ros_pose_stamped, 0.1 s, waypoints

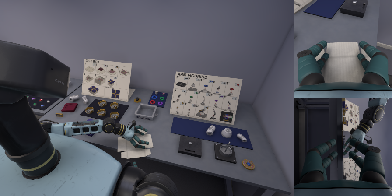R 316 -68 2, 85 52 0, 0 0 100, 30, tips 19 -23 131, 19 23 131, -19 23 131, -19 -23 131. L 493 -85 27, 28 -79 -54, -94 -34 0, 75, tips 19 46 131, 19 -46 131, -19 -46 131, -19 48 131. Base. Camera -64 -256 720, 79 22 -57, 27 -96 0
right_pose: {position: {x: 0.3163, y: -0.0679, z: 0.0023}, orientation: {x: 0.347, y: 0.615, z: 0.618, w: 0.347}}
right_gripper: {position: 0.0298}
right_thumb: {thumb_x: 0.0186, thumb_y: -0.0232, thumb_z: 0.1314}
right_index: {index_x: 0.0186, index_y: 0.0228, index_z: 0.1308}
right_middle: {middle_x: -0.0186, middle_y: 0.0228, middle_z: 0.1308}
right_ring: {ring_x: -0.0186, ring_y: -0.0230, ring_z: 0.1308}
left_pose: {position: {x: 0.4930, y: -0.0845, z: 0.0269}, orientation: {x: 0.717, y: -0.506, z: 0.392, w: 0.276}}
left_gripper: {position: 0.0754}
left_thumb: {thumb_x: 0.0186, thumb_y: 0.0459, thumb_z: 0.1309}
left_index: {index_x: 0.0186, index_y: -0.0457, index_z: 0.1310}
left_middle: {middle_x: -0.0186, middle_y: -0.0465, middle_z: 0.1309}
left_ring: {ring_x: -0.0186, ring_y: 0.0481, ring_z: 0.1310}
base: {forward: 0.0000, left: 0.0000, turn_left: 0.000}

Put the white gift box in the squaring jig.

right_pose: {position: {x: 0.3172, y: -0.0691, z: 0.0030}, orientation: {x: 0.349, y: 0.615, z: 0.617, w: 0.346}}
right_gripper: {position: 0.0301}
right_thumb: {thumb_x: 0.0186, thumb_y: -0.0234, thumb_z: 0.1314}
right_ring: {ring_x: -0.0186, ring_y: -0.0226, ring_z: 0.1309}
left_pose: {position: {x: 0.4634, y: -0.0863, z: 0.0225}, orientation: {x: 0.637, y: -0.607, z: 0.347, w: 0.326}}
left_gripper: {position: 0.0755}
left_thumb: {thumb_x: 0.0186, thumb_y: 0.0460, thumb_z: 0.1309}
left_index: {index_x: 0.0186, index_y: -0.0457, index_z: 0.1311}
left_middle: {middle_x: -0.0186, middle_y: -0.0486, middle_z: 0.1315}
left_ring: {ring_x: -0.0186, ring_y: 0.0520, ring_z: 0.1310}
base: {forward: 0.0008, left: 0.0009, turn_left: 0.001}
